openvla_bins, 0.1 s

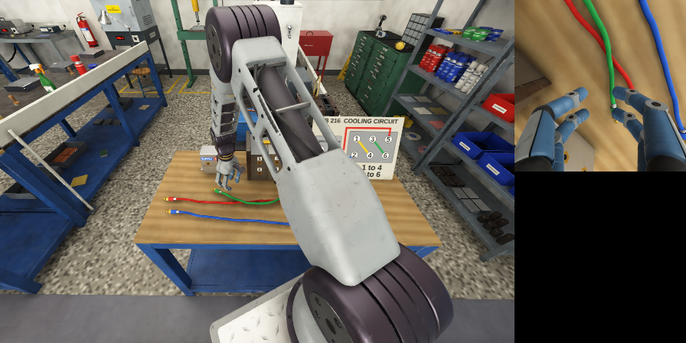R -121 48 871, 0 71 71, -56 59 -58, 35, tips 18 -26 147, 18 25 147, -18 25 147, -18 -26 146. Base. Head -25 45. Camera 1547, 0 -71 -71

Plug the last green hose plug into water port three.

118 130 128 128 122 121 70 128 128 128 128 128 128 128 128 128 128 128 128 128 128 128 128 128
